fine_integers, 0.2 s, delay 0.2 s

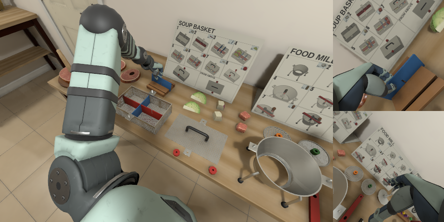R 501 -286 258, 0 0 -100, 100 0 0, 81, tips 13 -10 103, 18 89 104, 3 89 105, -11 90 102. L 566 454 51, 0 0 -100, -100 -1 0, 0, tips 13 -33 104, 20 -44 105, 6 -44 105, -8 -34 52. Base. Head 38 52. Camera 113 46 546, 48 37 -79, 61 -79 0
50149,-28644,25753,-22207,-22209,35,8060,1257,-1028,10332,1774,8898,10427,332,8947,10526,-1054,8989,10218,56554,45390,5105,-22331,22068,-63,0,1260,-3277,10422,1990,-4425,10472,593,-4402,10500,-830,-3407,5177,0,0,0,6576,9116

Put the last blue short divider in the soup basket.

50145,-28640,25762,-22203,-22205,31,8060,1252,-1025,10333,1776,8897,10428,329,8946,10527,-1056,8988,10219,56407,45212,11128,-22231,22167,-52,0,1359,-4320,10070,1926,-4144,10374,525,-3820,10215,-828,-3407,4842,4,-2,-2,6573,9117
